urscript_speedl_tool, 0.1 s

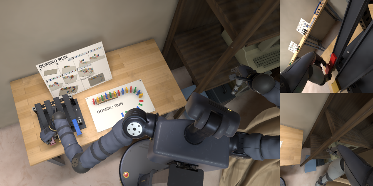R 513 884 447, 0 100 0, 19 0 98, 96, tips 15 -12 123, 21 106 124, 4 106 125, -13 107 122, -28 104 102. L -408 1406 267, 12 96 -26, 92 -1 39, 9, tips 15 -30 124, 15 -64 125, 6 -43 69, -10 -40 61, -20 -39 55. Base. Camera 1470, 8 92 39, 100 -9 0

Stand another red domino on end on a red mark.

speedl(in_tool([0.000, 0.000, 0.000, 0.00, 0.00, 0.00]), a=5) # right
rq_move(0) # right
set_thumb([0.000, 0.000, 0.000]) # right
set_index([0.000, 0.000, 0.000]) # right
set_middle([0.000, 0.000, 0.000]) # right
set_ring([0.000, 0.000, 0.000]) # right
set_little([0.000, 0.000, 0.000]) # right
speedl(in_tool([-0.026, 0.139, -0.054, -0.01, 0.37, 0.15]), a=5) # left
rq_move(255) # left
set_thumb([0.000, 0.000, 0.000]) # left
set_index([0.000, 0.000, 0.000]) # left
set_middle([0.000, -0.001, -0.011]) # left
set_ring([0.009, 0.001, -0.018]) # left
set_little([-0.005, -0.001, -0.015]) # left
set_base([0.000, 0.000, 0.00])
